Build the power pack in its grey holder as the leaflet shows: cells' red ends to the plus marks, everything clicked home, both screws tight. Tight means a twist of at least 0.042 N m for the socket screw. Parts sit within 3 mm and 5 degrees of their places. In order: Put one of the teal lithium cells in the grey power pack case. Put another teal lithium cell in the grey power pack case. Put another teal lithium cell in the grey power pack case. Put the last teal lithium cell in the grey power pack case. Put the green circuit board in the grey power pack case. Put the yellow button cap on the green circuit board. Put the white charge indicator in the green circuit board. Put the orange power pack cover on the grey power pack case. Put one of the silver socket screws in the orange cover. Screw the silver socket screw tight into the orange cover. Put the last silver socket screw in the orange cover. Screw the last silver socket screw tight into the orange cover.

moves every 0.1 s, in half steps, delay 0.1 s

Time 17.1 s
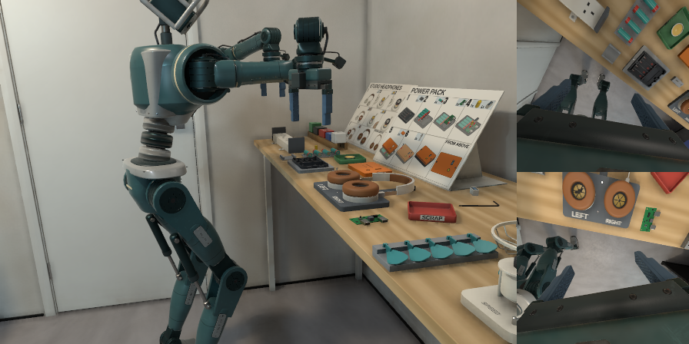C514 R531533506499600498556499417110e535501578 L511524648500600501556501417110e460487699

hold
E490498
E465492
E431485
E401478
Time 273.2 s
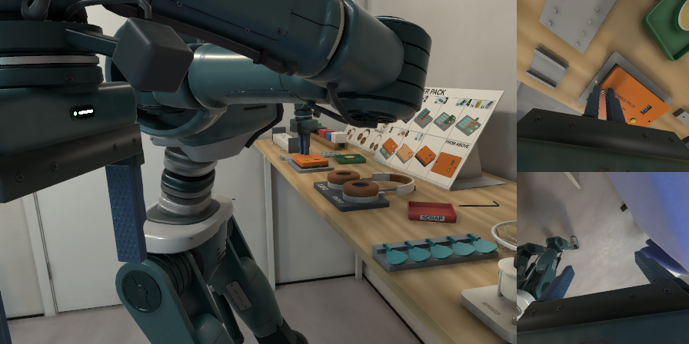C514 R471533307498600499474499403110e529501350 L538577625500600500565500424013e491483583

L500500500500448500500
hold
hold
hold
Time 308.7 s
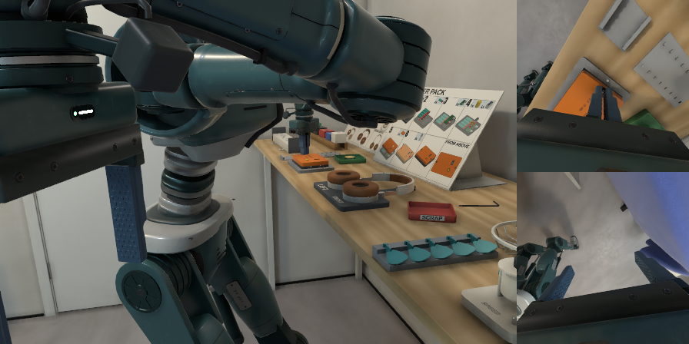C514 R471533307498600499474499403110e529501350 L538577625499600500582500558005e496478582

L500500500500508500500
L500500500500508500500
L500500500500510500500
L500500500500516500500
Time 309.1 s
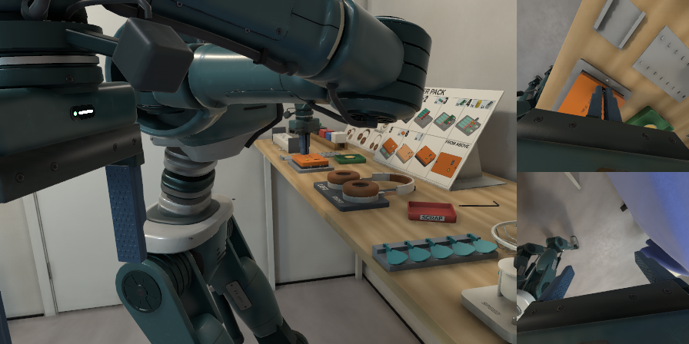C514 R471533307498600499474499403110e529501350 L538577625499600500586500552006e496478582

L500500500500522500500
L500500500500524500500
L500500500500522500500
L500500500500516500500
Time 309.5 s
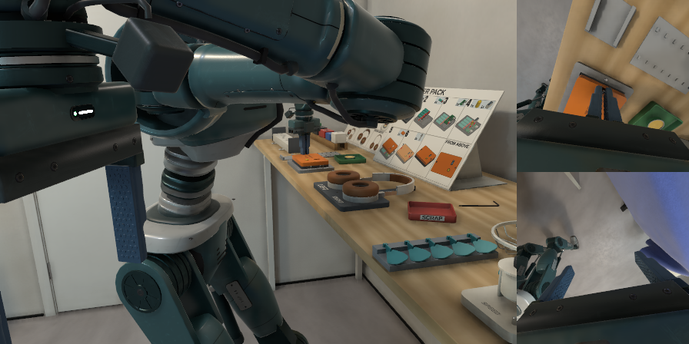C514 R471533307498600499474499403110e529501350 L538577625499600500592500539006e495479582

L500500500500512500500
L500500500500508500500
L500500500500508500500
L500500500500510500500
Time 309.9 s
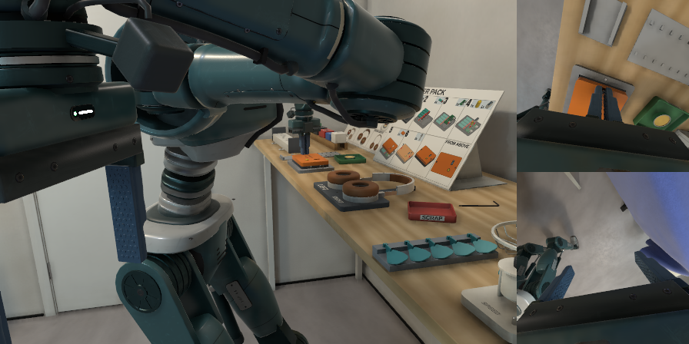C514 R471533307498600499474499403110e529501350 L538577625500600501595500530006e495479582

L500500500500516500500
L500500500500520500500
L500500500500522500500
L500500500500524500500
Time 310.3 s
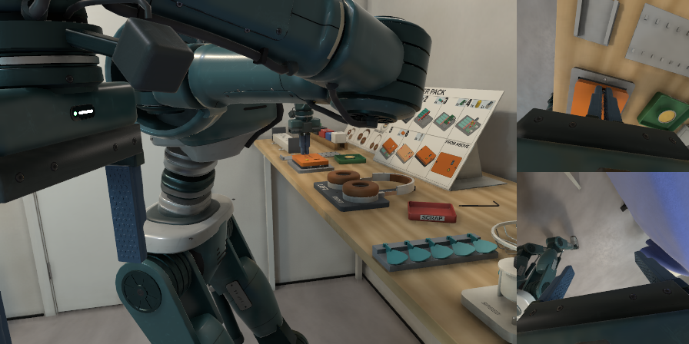C514 R471533307498600499474499403110e529501350 L538577625500600501598500522006e494479582

L500500500500524500500
L500500500500522500500
L500500500500522500500
L500500500500522500500
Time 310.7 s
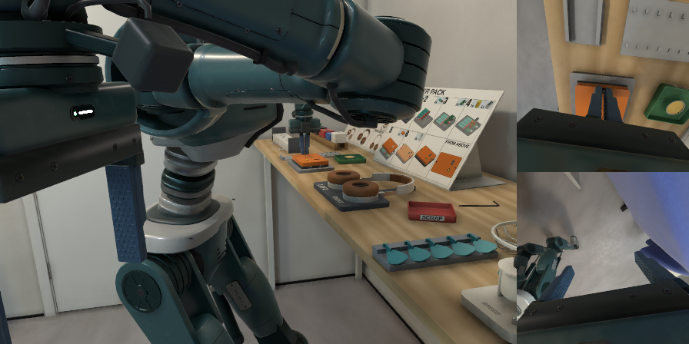C514 R471533307498600499474499403110e529501350 L538577625500600501600500504006e494480582

L500500500500522500500
L500500500500522500500
L500500500500522500500
L500500500500518500500
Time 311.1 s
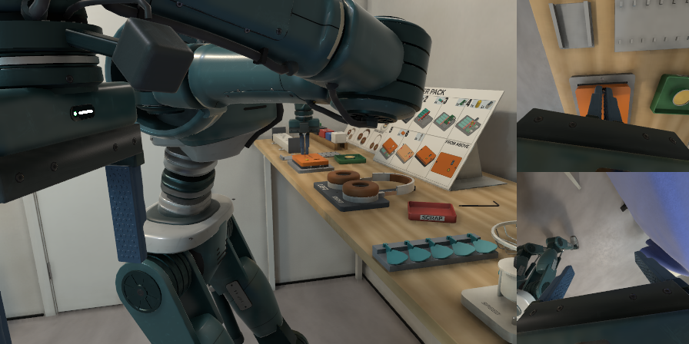C514 R471533307498600499474499403110e529501350 L538577625500600501599500488006e493481583

L500500500500510500500
hold
hold
L500500500500514500500
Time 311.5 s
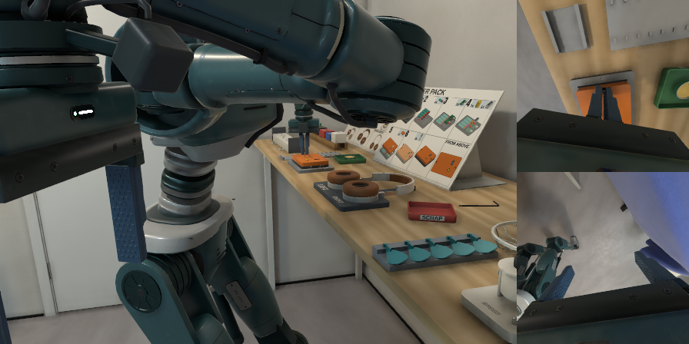C514 R471533307498600499474499403110e529501350 L538577625500600501598500479005e493481583

L500500500500542500500
L500500500500566500500
L500500500500576500500
L500500500500576500500
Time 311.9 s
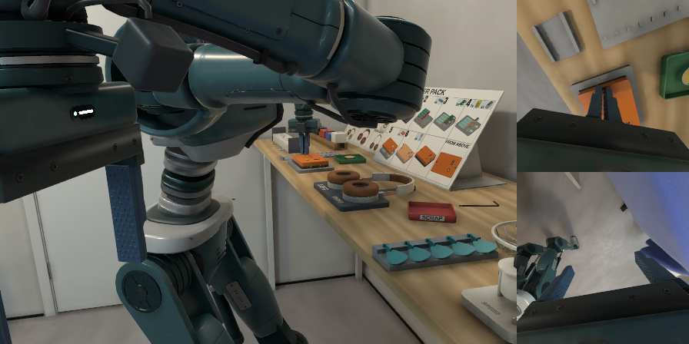C514 R471533307498600499474499403110e529501350 L538577626500600501589500455006e492482583

L500500500500558500500
L500500500500538500500
L500500500500528500500
L500500500500526500500
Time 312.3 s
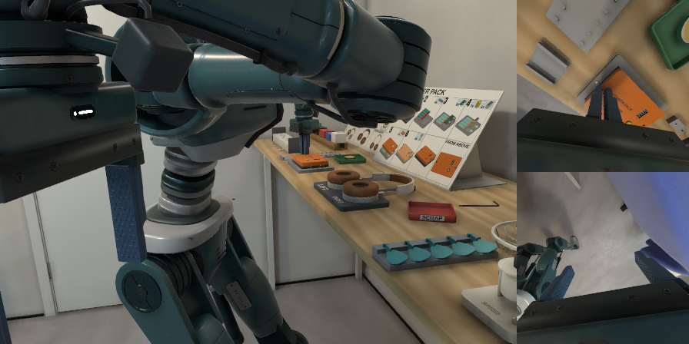C514 R471533307498600499474499403110e529501350 L538577626500600501563500422006e490484583

L500500500500534500500
L500500500500554500500
L500500500501570498500
L500500500499574497500
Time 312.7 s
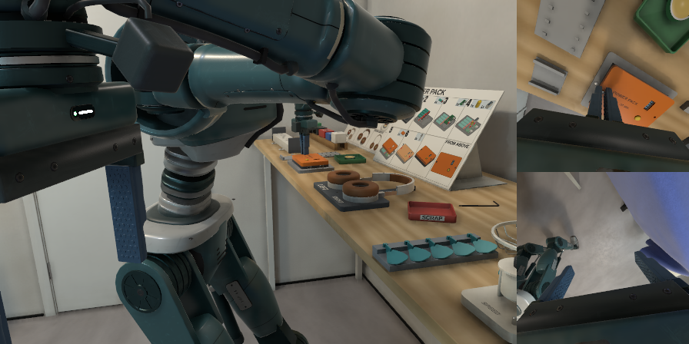C514 R471533307498600499474499403110e529501350 L538577626501600500539500408006e489485583

L500500500500576500500
L500500500500578500500
L500500500500474500500
hold
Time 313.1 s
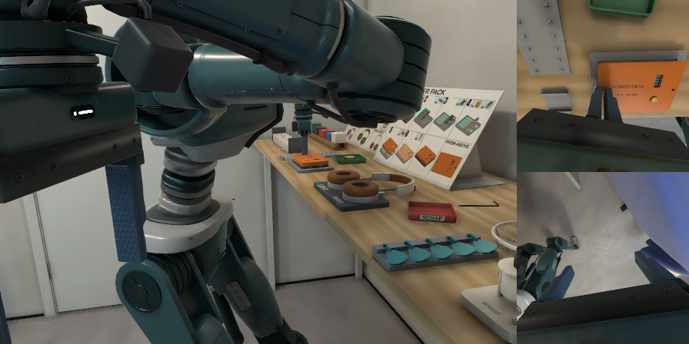C514 R471533307498600499474499403110e529501350 L539577626501600499486500401006e488487583

hold
hold
hold
L500500500500500500514
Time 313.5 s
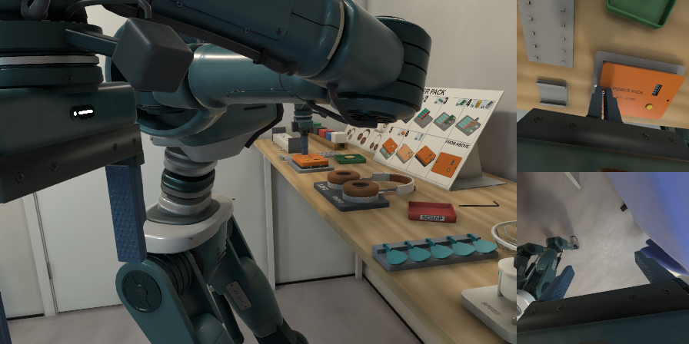C514 R471533307498600499474499403110e529501350 L538577626501600500512500401005e488486583

L500500500500500500507
hold
hold
hold
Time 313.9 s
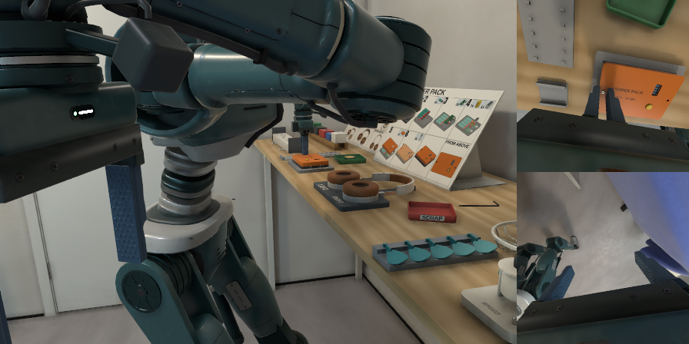C514 R471533307498600499474499403110e529501350 L538577626501600500512500401012e488486583

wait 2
L500500500500478500500
L500500500500436500500
L500500500500400500500
L502500501500386500500
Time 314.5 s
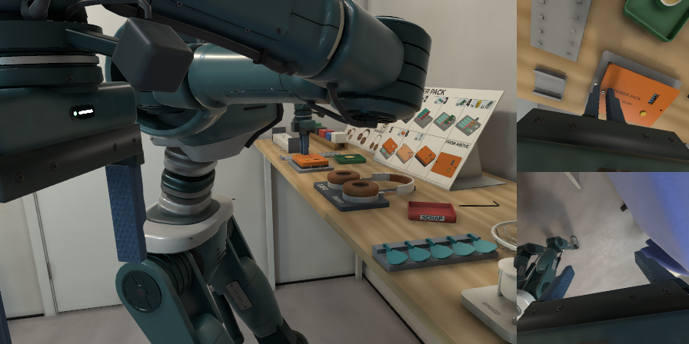C514 R471533307498600499474499403110e529501350 L538577626501600500531500405012e489485583

L502500501499384502500
L499500502500404500500
L499500502500448500500
hold
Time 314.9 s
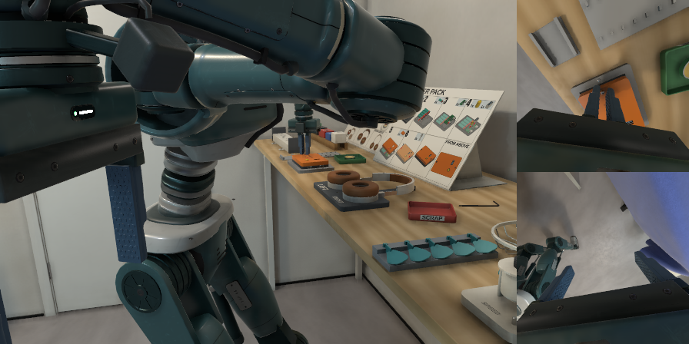C514 R471533307498600499474499403110e529501350 L538577626501600501591500458012e491482583

L501500498500498500500
hold
hold
hold
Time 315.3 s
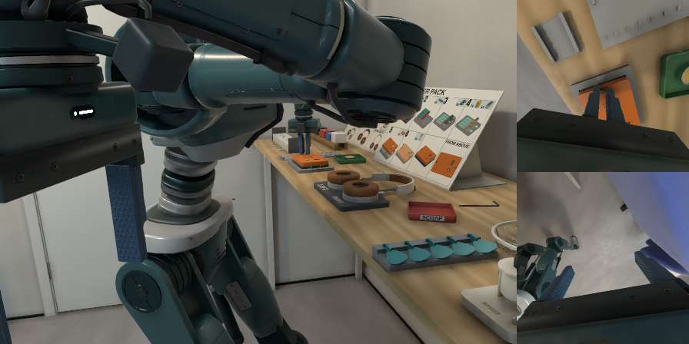C514 R471533307498600499474499403110e529501350 L538577625501600501592500461012e492482583

L499500502500500500496
hold
L500500500
L500500500500500500497
hold
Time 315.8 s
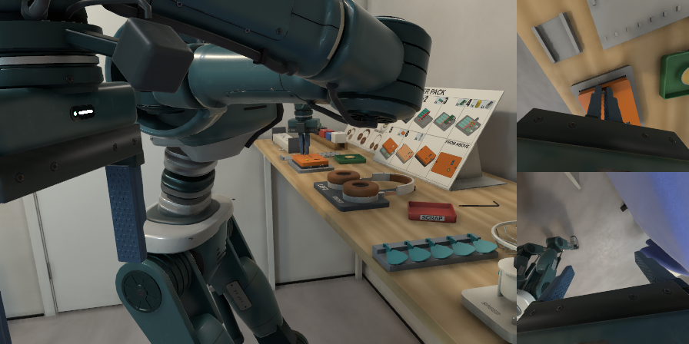C514 R471533307498600499474499403110e529501350 L538577626501600501592500461007e492482583

hold
hold
hold
L500500500500500500504
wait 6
L500500500500504500500
L500500500500514500500
L500500500500520500500
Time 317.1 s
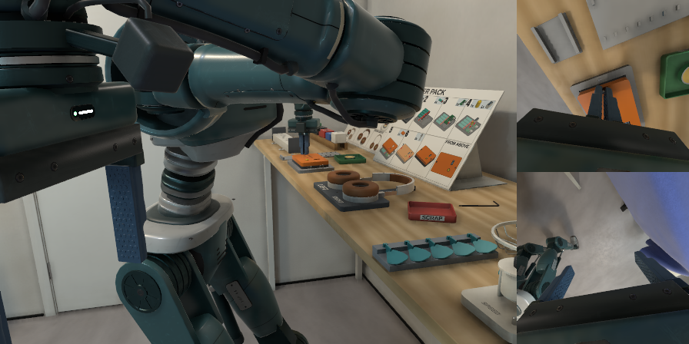C514 R471533307498600499474499403110e529501350 L538577626501600501591500459005e491482583

L500500500500520500500
L500500500500514500500
L500500500500510500500
L500500500500508500500
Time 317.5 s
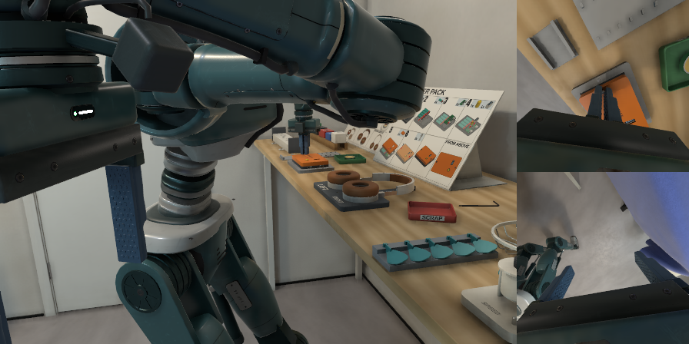C514 R471533307498600499474499403110e529501350 L538577626501600501585500448006e491482583

L500500500500508500500
L500500500500508500500
L500500500500508500500
L500500500500508500500
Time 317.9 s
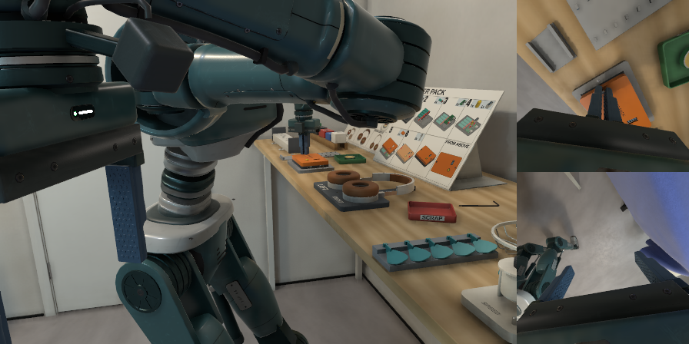C514 R471533307498600499474499403110e529501350 L538577626501600501582500443006e491483583

L500500500500508500500
L500500500500510500500
L500500500500516500500
L500500500500520500500
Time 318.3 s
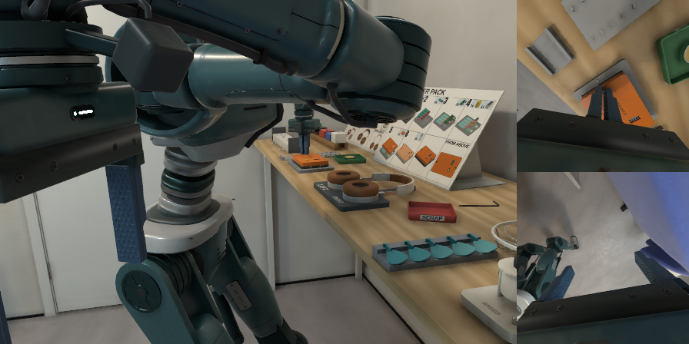C514 R471533307498600499474499403110e529501350 L538577626501600501579500439006e491483583

L500500500500522500500
L500500500500522500500
L500500500500524500500
L500500500500524500500
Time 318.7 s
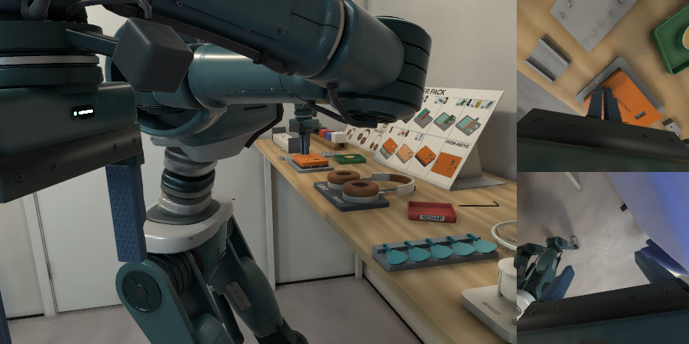C514 R471533307498600499474499403110e529501350 L538577626501600501568500426006e490483583

L500500500500522500500
L500500500500522500500
L500500500500522500500
L498500499500522500500
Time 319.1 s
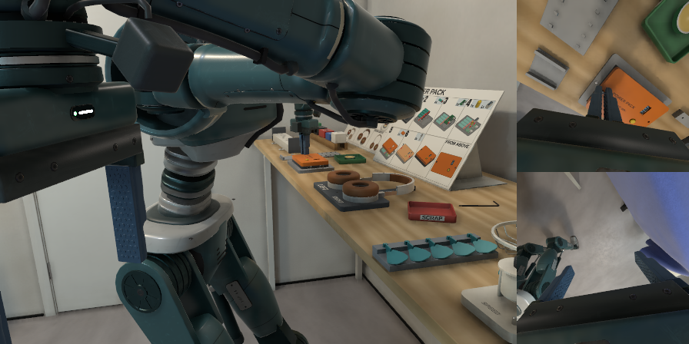C514 R471533307498600499474499403110e529501350 L538577626501600500554500416006e490484583

L498500499500522500500
L500500500500522500500
L500500500500522500500
L500500500500522500500
